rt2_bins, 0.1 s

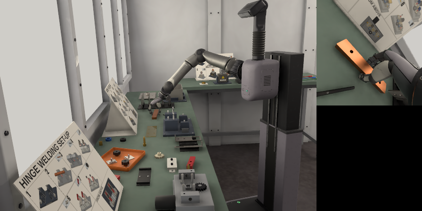R 555 -405 862, 0 0 -100, 95 -31 0, 33, tips 13 15 105, 17 61 105, 3 61 105, -10 61 102. Base. Camera 953 1425 1403, -22 -94 -25, -97 24 -5

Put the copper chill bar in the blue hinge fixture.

0 128 128 128 128 128 128 177 128 129 128 128 127 128 128 127 128 128 127 128 128 128 128
